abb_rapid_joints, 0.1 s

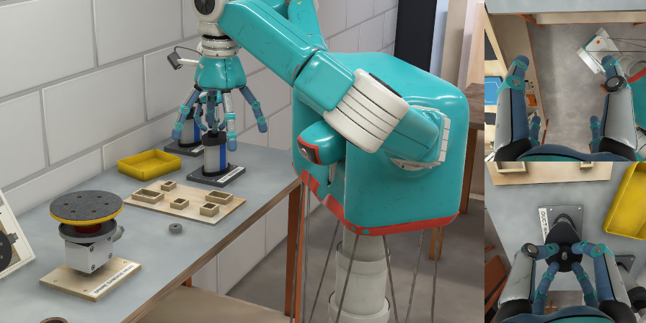R joints 58 128 -81 128 -75 61 -78, 232 -530 149, 0 1 -100, -2 -100 -1, 32, tips 0 -22 123, 22 0 122, 0 23 123, -23 0 123. L joints 104 68 -59 94 -65 115 -34, 418 276 418, 0 0 -100, 0 -100 0, 126, tips 0 73 123, 73 0 123, 0 -73 123, -73 0 123. Torso joints 452. Base. Camera 701 1379 801, -26 -90 -36, -96 28 1
T_ROB_R: MoveAbsJ [58.0,128.1,-80.6,128.0,-75.4,61.2,-78.3], vmax, fine, tool0;
T_ROB_R: g_MoveTo 31.6;
T_ROB_R: Set_thumb [0.0,-21.8,123.0];
T_ROB_R: Set_index [22.0,0.0,122.4];
T_ROB_R: Set_middle [0.0,23.1,122.5];
T_ROB_R: Set_ring [-22.7,0.0,122.7];
T_ROB_L: MoveAbsJ [103.6,68.4,-59.4,93.7,-64.7,115.3,-33.7], vmax, fine, tool0;
T_ROB_L: g_MoveTo 126.1;
T_ROB_L: Set_thumb [0.0,72.7,123.1];
T_ROB_L: Set_index [72.8,0.0,123.1];
T_ROB_L: Set_middle [0.0,-72.8,123.1];
T_ROB_L: Set_ring [-72.8,0.0,123.1];
Set_torso [452.3];
Set_base [0.0,0.0,0.0];

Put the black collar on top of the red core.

T_ROB_R: MoveAbsJ [60.3,128.8,-74.7,129.5,-72.4,67.7,-77.8], vmax, fine, tool0;
T_ROB_R: g_MoveTo 48.0;
T_ROB_R: Set_thumb [0.0,-31.2,122.6];
T_ROB_R: Set_index [29.7,0.0,122.2];
T_ROB_R: Set_middle [0.0,29.9,122.5];
T_ROB_R: Set_ring [-31.0,0.0,123.2];
T_ROB_L: MoveAbsJ [103.5,68.4,-59.5,93.6,-64.7,115.3,-33.8], vmax, fine, tool0;
Set_base [0.1,0.0,0.0];
